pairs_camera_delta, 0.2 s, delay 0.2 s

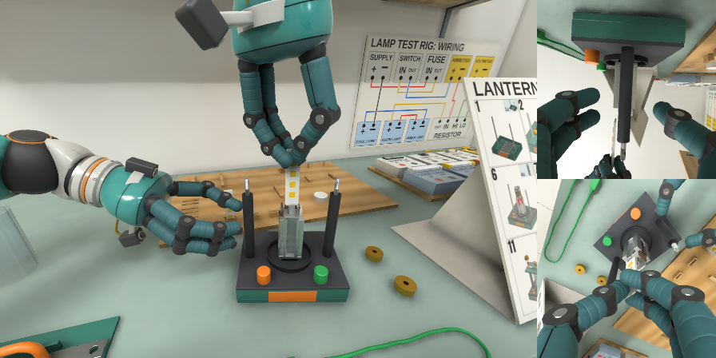R 26 -30 229, 17 86 49, -76 -20 62, 0, tips 0 -6 144, 12 2 145, -12 5 146. L -52 52 286, 94 30 16, -2 -41 91, 50, tips 0 34 145, 12 -33 146, -12 -33 147. Base. Head -16 24. Camera 1078, 0 -91 -41

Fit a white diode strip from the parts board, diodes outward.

R: position x=+0 y=+0 z=+0 thumb thumb_x=+0 thumb_y=+6 thumb_z=-2 index index_x=+0 index_y=-3 index_z=-1 middle middle_x=+0 middle_y=-7 middle_z=-3 | L: position x=+14 y=+6 z=+3 rotation rx=+0.1 ry=+0.4 rz=+0.2 grip=-1 thumb thumb_x=+0 thumb_y=+0 thumb_z=+0 index index_x=+0 index_y=+0 index_z=+0 middle middle_x=+0 middle_y=+0 middle_z=+0 | head pan=+0.1 tilt=+0.0
